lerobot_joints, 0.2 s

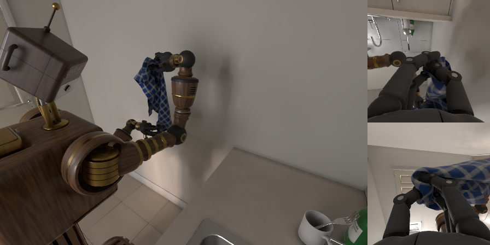R joints 77 5 93 -97 97 -20, 559 -44 1430, 19 97 -16, 14 -18 -97, 1, tips 0 -8 144, 23 -10 141, 0 10 149, -23 -2 144. L joints 19 -4 102 -99 83 31, 565 -15 1006, 17 -99 0, 99 17 1, 0, tips 0 3 143, 23 13 140, 0 -11 149, -23 10 141. Torso joints 671. Camera -137 -731 1569, 72 53 -45, 59 -81 -2
{"right_j1.pos": 77.3, "right_j2.pos": 5.1, "right_j3.pos": 92.9, "right_j4.pos": -97.2, "right_j5.pos": 96.7, "right_j6.pos": -19.8, "right_grip.pos": 1, "right_thumb_x.pos": 0.0, "right_thumb_y.pos": -8.2, "right_thumb_z.pos": 144.1, "right_index_x.pos": 23.0, "right_index_y.pos": -10.4, "right_index_z.pos": 140.9, "right_middle_x.pos": 0.0, "right_middle_y.pos": 10.1, "right_middle_z.pos": 149.0, "right_ring_x.pos": -23.0, "right_ring_y.pos": -1.7, "right_ring_z.pos": 144.3, "left_j1.pos": 19.2, "left_j2.pos": -4.0, "left_j3.pos": 102.0, "left_j4.pos": -98.9, "left_j5.pos": 82.5, "left_j6.pos": 31.0, "left_grip.pos": 0, "left_thumb_x.pos": 0.0, "left_thumb_y.pos": 3.1, "left_thumb_z.pos": 143.3, "left_index_x.pos": 23.0, "left_index_y.pos": 12.7, "left_index_z.pos": 139.9, "left_middle_x.pos": 0.0, "left_middle_y.pos": -11.4, "left_middle_z.pos": 148.6, "left_ring_x.pos": -23.0, "left_ring_y.pos": 10.5, "left_ring_z.pos": 141.1, "t1.pos": 671.0}

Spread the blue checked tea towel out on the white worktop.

{"right_j1.pos": 76.3, "right_j2.pos": 8.6, "right_j3.pos": 94.4, "right_j4.pos": -94.7, "right_j5.pos": 95.3, "right_j6.pos": -19.6, "right_grip.pos": 0, "right_thumb_x.pos": 0.0, "right_thumb_y.pos": 15.5, "right_thumb_z.pos": 129.7, "right_index_x.pos": 23.0, "right_index_y.pos": -11.6, "right_index_z.pos": 140.2, "right_middle_x.pos": 0.0, "right_middle_y.pos": -11.7, "right_middle_z.pos": 139.4, "right_ring_x.pos": -23.0, "right_ring_y.pos": -10.5, "right_ring_z.pos": 139.7, "left_j1.pos": 22.3, "left_j2.pos": -3.0, "left_j3.pos": 104.8, "left_j4.pos": -98.3, "left_j5.pos": 83.2, "left_j6.pos": 36.5, "left_grip.pos": 0, "left_thumb_x.pos": 0.0, "left_thumb_y.pos": -18.4, "left_thumb_z.pos": 128.7, "left_index_x.pos": 23.0, "left_index_y.pos": 12.8, "left_index_z.pos": 139.9, "left_middle_x.pos": 0.0, "left_middle_y.pos": 10.7, "left_middle_z.pos": 139.2, "left_ring_x.pos": -23.0, "left_ring_y.pos": 12.6, "left_ring_z.pos": 139.7, "t1.pos": 671.1}
